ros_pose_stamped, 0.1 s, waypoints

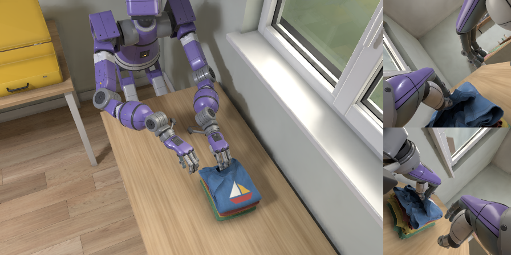R 776 -75 942, 52 4 -85, 76 42 49, 45, tips 15 17 125, 21 76 125, 4 77 125, -13 77 122. L 819 49 925, 66 -1 -75, -75 6 -66, 0, tips 14 -39 125, 20 -51 126, 4 -47 125, -12 -47 122. Base. Camera 1377 -383 2013, -56 29 -77, 42 91 3
right_pose: {position: {x: 0.7761, y: -0.0753, z: 0.9422}, orientation: {x: 0.511, y: 0.815, z: 0.163, w: 0.218}}
right_gripper: {position: 0.0445}
right_thumb: {thumb_x: 0.0149, thumb_y: 0.0169, thumb_z: 0.1246}
right_index: {index_x: 0.0206, index_y: 0.0762, index_z: 0.1252}
right_middle: {middle_x: 0.0043, middle_y: 0.0766, middle_z: 0.1252}
right_ring: {ring_x: -0.0129, ring_y: 0.0766, ring_z: 0.1215}
left_pose: {position: {x: 0.8195, y: 0.0493, z: 0.9247}, orientation: {x: -0.639, y: 0.683, z: -0.246, w: 0.254}}
left_gripper: {position: 0.0000}
left_thumb: {thumb_x: 0.0139, thumb_y: -0.0390, thumb_z: 0.1248}
left_index: {index_x: 0.0203, index_y: -0.0509, index_z: 0.1258}
left_middle: {middle_x: 0.0038, middle_y: -0.0468, middle_z: 0.1255}
left_ring: {ring_x: -0.0125, ring_y: -0.0469, ring_z: 0.1218}
base: {forward: 0.0000, left: 0.0000, turn_left: 0.000}

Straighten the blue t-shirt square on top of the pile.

right_pose: {position: {x: 0.7763, y: -0.0744, z: 0.9430}, orientation: {x: 0.512, y: 0.814, z: 0.163, w: 0.221}}
right_gripper: {position: 0.0436}
right_thumb: {thumb_x: 0.0150, thumb_y: 0.0170, thumb_z: 0.1246}
right_index: {index_x: 0.0206, index_y: 0.0763, index_z: 0.1251}
right_middle: {middle_x: 0.0043, middle_y: 0.0767, middle_z: 0.1251}
right_ring: {ring_x: -0.0128, ring_y: 0.0767, ring_z: 0.1215}
left_pose: {position: {x: 0.8209, y: 0.0498, z: 0.9246}, orientation: {x: -0.639, y: 0.683, z: -0.247, w: 0.254}}
left_thumb: {thumb_x: 0.0173, thumb_y: -0.0600, thumb_z: 0.1162}
left_index: {index_x: 0.0196, index_y: -0.0383, index_z: 0.1208}
left_middle: {middle_x: 0.0046, middle_y: -0.0411, middle_z: 0.1224}
left_ring: {ring_x: -0.0125, ring_y: -0.0468, ring_z: 0.1218}
base: {forward: -0.0002, left: 0.0000, turn_left: 0.000}
